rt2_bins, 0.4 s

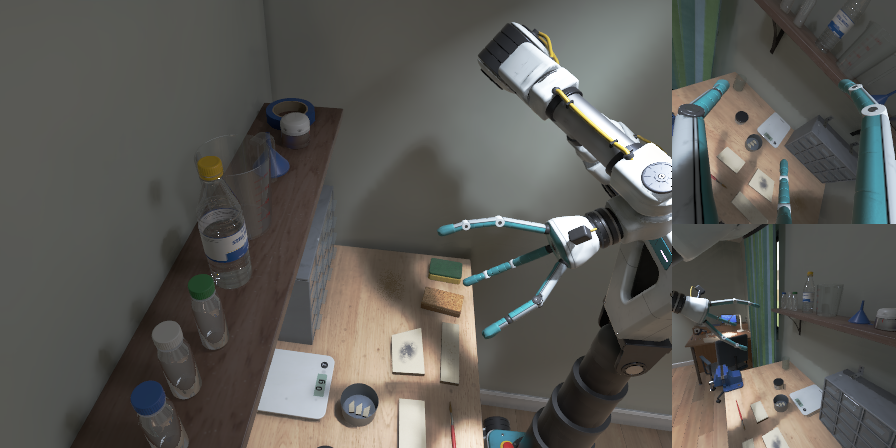R 404 130 494, 88 19 -44, 26 -96 10, 175, tips 0 -96 200, 83 48 200, -83 48 200. Base. Camera 562 682 1089, 8 -75 -66, -99 -10 0

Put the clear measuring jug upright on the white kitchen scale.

0 128 127 158 128 128 128 0 128 128 128 128 128 128 128 128 128 128 128 128
